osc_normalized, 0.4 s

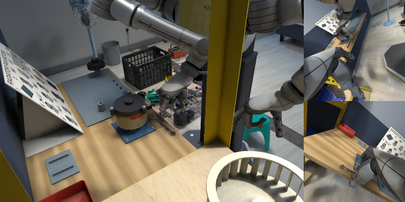R 428 128 40, 12 -1 -99, 96 -26 11, 6, tips 17 35 122, 18 66 124, 7 47 76, -11 43 71. L 330 369 52, 0 -1 -100, -47 88 0, 104, tips 9 10 133, 26 -112 134, 7 -112 135, -11 -43 71. Base. Camera 901 583 553, -53 -63 -56, -72 69 -8

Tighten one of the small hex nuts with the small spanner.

[-0.116, -0.037, 0.175, 0.012, 0.109, -0.044, 0.88, 0.000, 0.000, 0.000, 0.000, 0.006, 0.003, 0.000, -0.001, 0.010, 0.000, 0.000, 0.000, 0.000, 0.000, 0.000, 0.000, 0.000, 0.000, -0.99, 0.000, 0.000, 0.000, 0.000, 0.000, 0.000, 0.000, 0.000, 0.000, 0.000, 0.000, 0.000, 0.000, 0.000, 0.000]
